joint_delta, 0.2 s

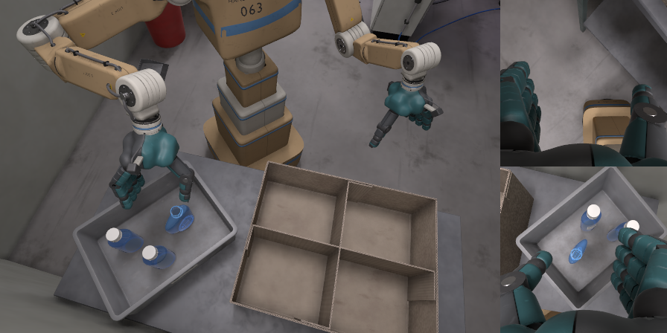R joints 9 87 118 63 -87 153, 476 -538 273, 37 -31 -88, -56 -83 5, 104, tips 0 -67 181, 43 64 184, 14 64 184, -14 64 184, -43 64 184. L joints 32 12 97 13 -110 101, 595 239 103, 26 0 -97, 0 -100 0, 156, tips 0 97 180, 43 -93 183, 14 -93 183, -14 -93 183, -43 -93 183. Torso joints 497. Camera 826 -453 953, -39 20 -90, 50 87 -2

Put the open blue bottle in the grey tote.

done
